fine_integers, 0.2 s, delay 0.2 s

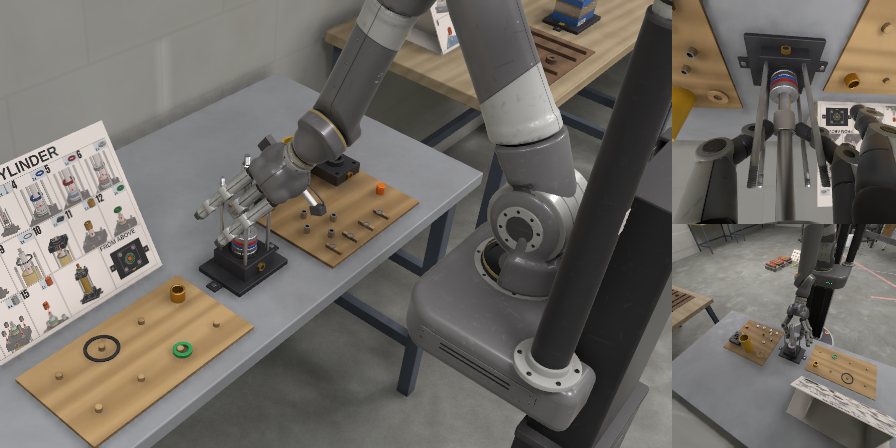R 584 30 151, 56 5 -83, -3 100 4, 26, tips 0 -25 176, 30 95 176, 0 24 178, -30 95 177. Base. Camera -253 967 1101, 44 -65 -62, -78 -62 10
58385,2993,15111,-192,25485,658,2623,0,-2536,17560,3034,9467,17621,0,2417,17753,-3034,9458,17658,0,0,0

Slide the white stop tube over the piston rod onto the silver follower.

58248,3066,11954,-232,24456,599,1129,0,-1669,17280,3034,9438,17634,0,945,17264,-3034,9451,17663,2,-4,0
